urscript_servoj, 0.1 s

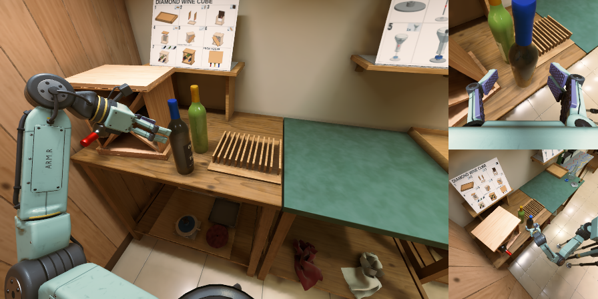R joints -67 73 39 96 -104 -99 -153, 724 146 222, 42 -64 -64, -84 -55 0, 94. Torso joints 617. Base. Camera 241 -10 509, 78 -9 -63, -11 -99 0
servoj([-1.1764, 1.2787, 0.6747, 1.6730, -1.8229, -1.7277, -2.6635])
rq_move(56)
set_torso([0.617])
set_base([0.000, 0.000, 0.0000])

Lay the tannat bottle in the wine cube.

servoj([-1.1682, 1.2682, 0.6848, 1.6806, -1.8086, -1.7164, -2.6650])
